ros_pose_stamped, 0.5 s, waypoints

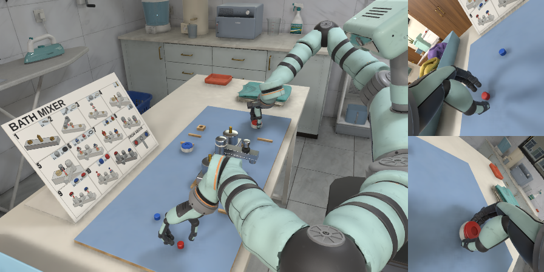R 511 -298 29, 0 0 -100, 54 -84 0, 35, tips 13 14 105, 20 61 105, 6 62 105. L 518 339 42, 0 0 -100, -87 -49 0, 32, tips 13 -17 104, 20 -62 105, 5 -62 105. Base. Camera 264 759 587, 36 -79 -50, -92 -40 -3
right_pose: {position: {x: 0.5108, y: -0.2979, z: 0.0295}, orientation: {x: -0.959, y: -0.283, z: 0.001, w: 0.000}}
right_gripper: {position: 0.0347}
right_thumb: {thumb_x: 0.0131, thumb_y: 0.0142, thumb_z: 0.1045}
right_index: {index_x: 0.0198, index_y: 0.0611, index_z: 0.1051}
right_middle: {middle_x: 0.0055, middle_y: 0.0619, middle_z: 0.1051}
left_pose: {position: {x: 0.5181, y: 0.3388, z: 0.0421}, orientation: {x: 0.865, y: -0.503, z: -0.002, w: 0.000}}
left_gripper: {position: 0.0319}
left_thumb: {thumb_x: 0.0129, thumb_y: -0.0172, thumb_z: 0.1043}
left_index: {index_x: 0.0200, index_y: -0.0617, index_z: 0.1051}
left_middle: {middle_x: 0.0052, middle_y: -0.0616, middle_z: 0.1049}
base: {forward: 0.0000, left: 0.0000, turn_left: 0.000}

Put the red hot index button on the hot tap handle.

right_pose: {position: {x: 0.5109, y: -0.2980, z: 0.0292}, orientation: {x: -0.959, y: -0.283, z: 0.001, w: 0.001}}
right_gripper: {position: 0.0203}
right_thumb: {thumb_x: 0.0141, thumb_y: 0.0314, thumb_z: 0.1014}
right_index: {index_x: 0.0189, index_y: 0.0529, index_z: 0.1041}
right_middle: {middle_x: 0.0053, middle_y: 0.0537, middle_z: 0.1029}
left_pose: {position: {x: 0.5207, y: 0.3400, z: 0.0272}, orientation: {x: 0.865, y: -0.502, z: -0.002, w: 0.000}}
left_gripper: {position: 0.0287}
left_thumb: {thumb_x: 0.0130, thumb_y: -0.0203, thumb_z: 0.1041}
left_index: {index_x: 0.0200, index_y: -0.0610, index_z: 0.1051}
left_middle: {middle_x: 0.0052, middle_y: -0.0609, middle_z: 0.1049}
